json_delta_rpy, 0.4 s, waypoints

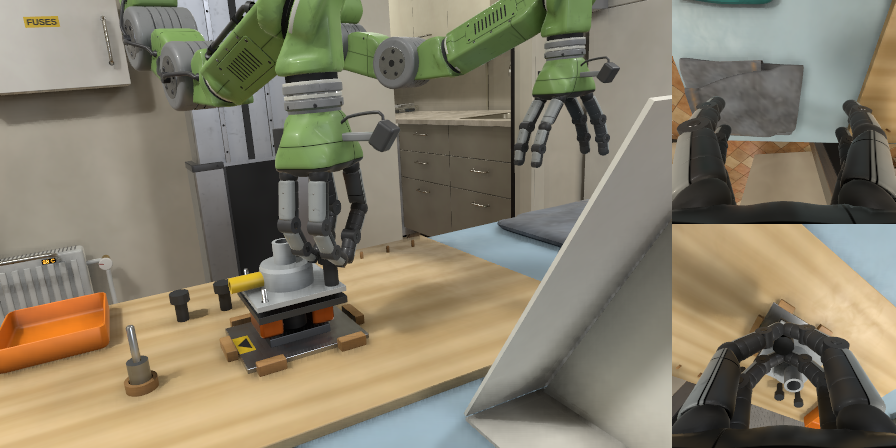R 611 -99 117, 0 0 -100, 55 -84 0, 0, tips 19 -6 145, 18 6 145, -18 5 145, -18 -6 145. L 478 386 153, 0 0 -100, 0 -100 0, 126, tips 18 74 147, 18 -74 147, -18 -74 147, -18 74 147. Base. Camera 1091 -290 280, -89 38 -25, 41 91 -9

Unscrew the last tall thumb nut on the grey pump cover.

{"right": {"position": {"x": -0.1, "y": 0.5, "z": 7.2}, "rotation": {"roll": 0.1, "pitch": 0.0, "yaw": -53.8}, "grip": 0.08, "thumb": {"thumb_x": -0.1, "thumb_y": -6.8, "thumb_z": 1.2}, "index": {"index_x": 0.0, "index_y": 8.2, "index_z": 0.9}, "middle": {"middle_x": 0.0, "middle_y": 7.7, "middle_z": 1.8}, "ring": {"ring_x": 0.0, "ring_y": -7.2, "ring_z": 1.3}}, "left": {"position": {"x": 0.0, "y": 0.1, "z": 0.0}}}
